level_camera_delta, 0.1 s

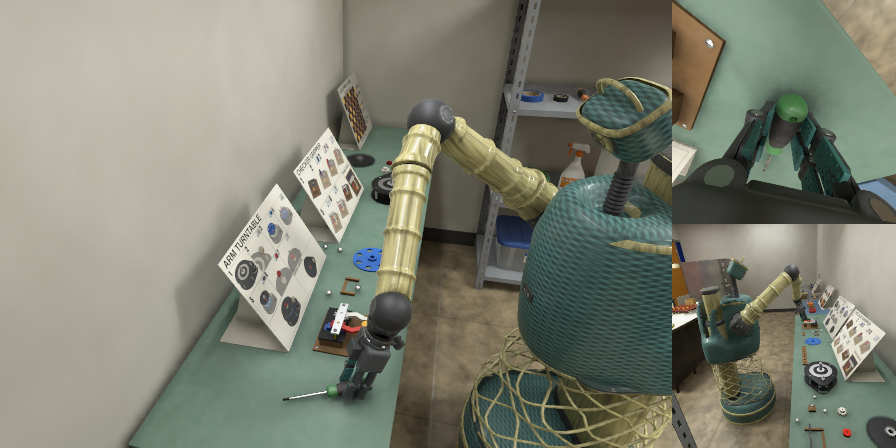R 23 858 661, -33 94 -5, 15 1 -99, 32. Base. Camera 885, -1 53 84, 100 2 0

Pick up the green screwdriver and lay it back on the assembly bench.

R500487503500498501469 B500500500
